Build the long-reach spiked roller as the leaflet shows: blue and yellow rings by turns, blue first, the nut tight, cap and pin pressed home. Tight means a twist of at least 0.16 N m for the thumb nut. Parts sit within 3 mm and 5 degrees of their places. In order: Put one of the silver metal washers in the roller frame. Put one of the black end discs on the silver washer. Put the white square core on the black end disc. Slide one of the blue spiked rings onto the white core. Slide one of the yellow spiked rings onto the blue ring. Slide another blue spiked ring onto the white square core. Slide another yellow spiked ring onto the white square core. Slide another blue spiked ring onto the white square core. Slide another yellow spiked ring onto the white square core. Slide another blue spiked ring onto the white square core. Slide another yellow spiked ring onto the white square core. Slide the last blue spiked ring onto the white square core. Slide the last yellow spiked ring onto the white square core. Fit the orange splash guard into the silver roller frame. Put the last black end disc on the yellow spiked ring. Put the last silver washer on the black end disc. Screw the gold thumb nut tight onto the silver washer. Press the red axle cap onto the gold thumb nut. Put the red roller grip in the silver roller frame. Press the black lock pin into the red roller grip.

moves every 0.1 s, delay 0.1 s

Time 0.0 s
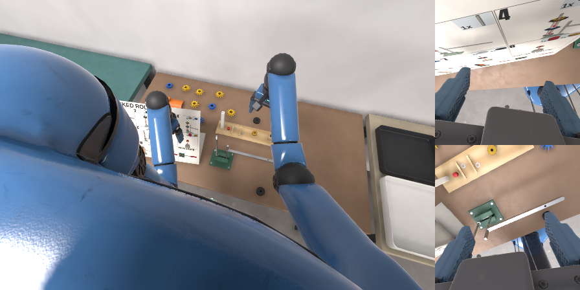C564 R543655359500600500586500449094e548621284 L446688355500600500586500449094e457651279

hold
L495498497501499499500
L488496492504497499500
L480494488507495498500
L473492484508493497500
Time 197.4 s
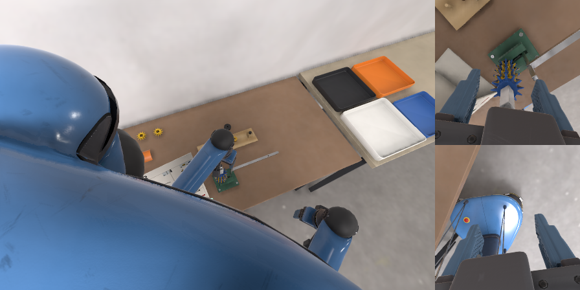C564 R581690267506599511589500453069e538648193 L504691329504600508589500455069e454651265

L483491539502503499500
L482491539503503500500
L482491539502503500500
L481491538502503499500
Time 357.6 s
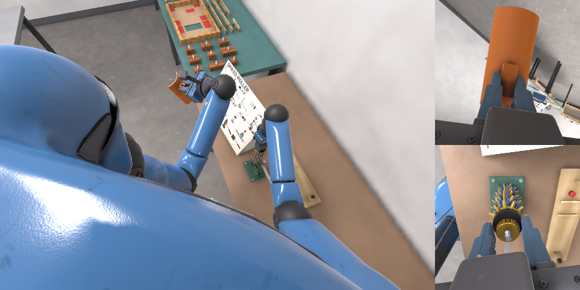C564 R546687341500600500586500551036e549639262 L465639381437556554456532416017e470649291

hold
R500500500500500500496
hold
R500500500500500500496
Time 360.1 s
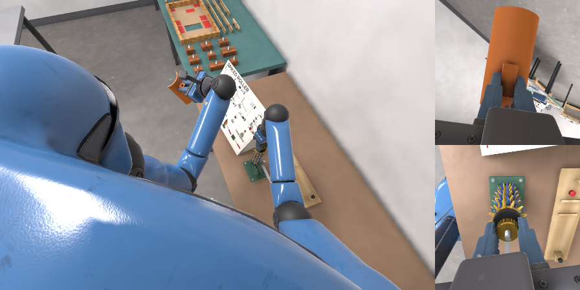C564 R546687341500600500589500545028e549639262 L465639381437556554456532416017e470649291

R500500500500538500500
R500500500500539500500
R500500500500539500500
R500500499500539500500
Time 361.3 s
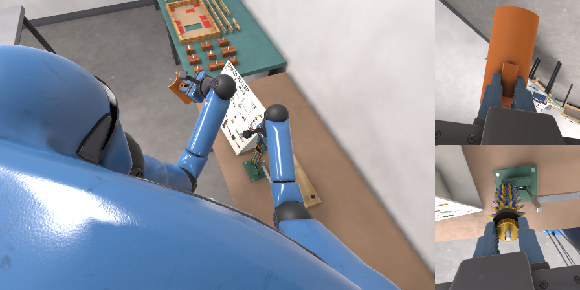C564 R546687341500600500526500403028e550639262 L465639381437556554456532416017e470649291

R500500499500539500500
R500500500500539500500
R500500500500539500500
R500500500500539500500
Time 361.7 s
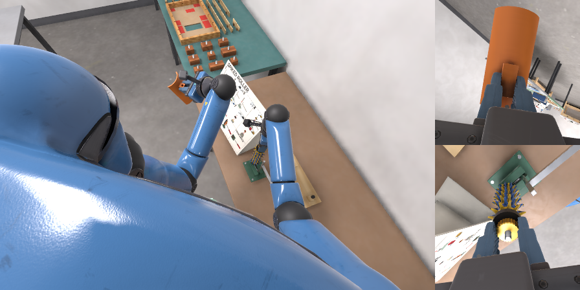C564 R546687341500600500467500406028e550639262 L465639381437556554456532416017e470649291

R500500500500538500500
R500500500500538500500
R500500500500535500500
R500500500500521500500
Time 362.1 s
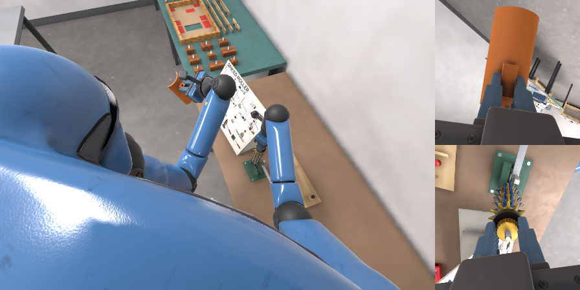C564 R546687341500600500420500440028e550639262 L465639381437556554456532416017e470649291

hold
R500500500500501500500
hold
hold
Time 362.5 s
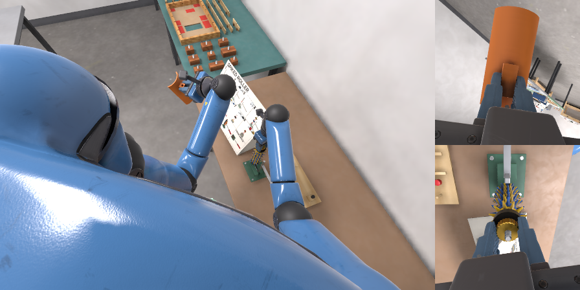C564 R546687341500600500414500450028e550639262 L465639381437556554456532416017e470649291

R500500500500500500516
hold
hold
hold
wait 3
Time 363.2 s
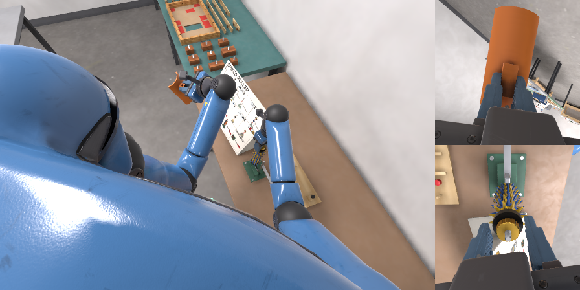C564 R546688341500600500414500450044e550639262 L465639381437556554456532416017e470649291

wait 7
R500499500500497500500
R500499500500486500500
R500500499500475500500
R500500499500470500500
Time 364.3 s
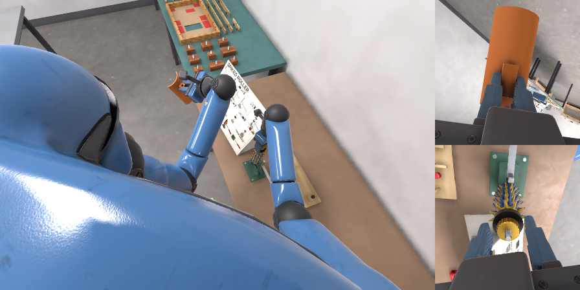C564 R546687341500600500426500433044e550639262 L465639381437556554456532416017e470649291

R500500500500470500500
R500500500500470500500
R500500500500470500500
R500499500500470500500
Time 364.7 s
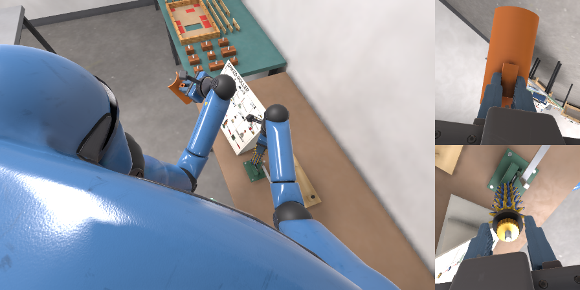C564 R546688341500600500464500407044e550639262 L465639381437556554456532416017e470649291

R500499500500470500500
R500500500500470500500
R500500499500471500500
R500499499500471500500
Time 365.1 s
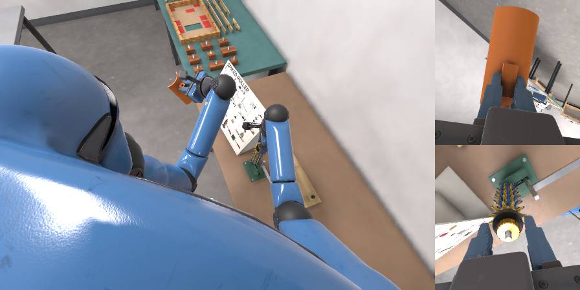C564 R546687341500600500509500400044e549639262 L465639381437556554456532416017e470649291

R500500500500470500500
R499500500500470500500
R499499500500470500500
R500499500500470500500
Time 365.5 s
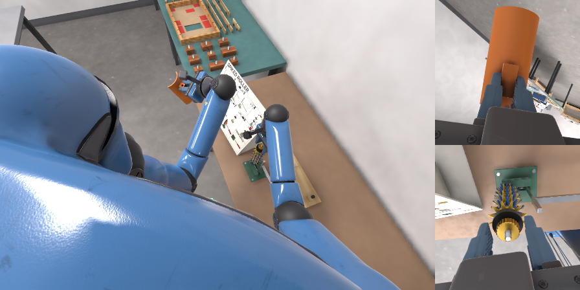C564 R546687341500600500553500415044e549639262 L465639381437556554456532416017e470649291

R501500500500470500500
R501500499500470500500
R500500499500470500500
R500500500500470500500
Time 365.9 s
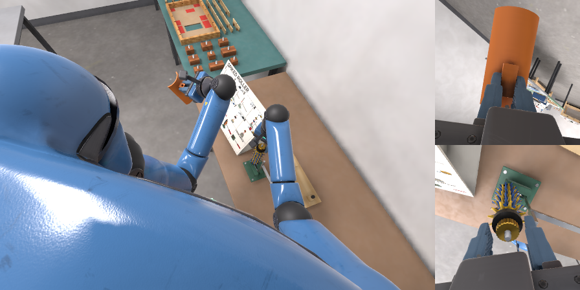C564 R546687341500600500586500448044e550639262 L465639381437556554456532416017e470649291

R500500500500470500500
R500499500500470500500
R499499500500471500500
R499500500500471500500
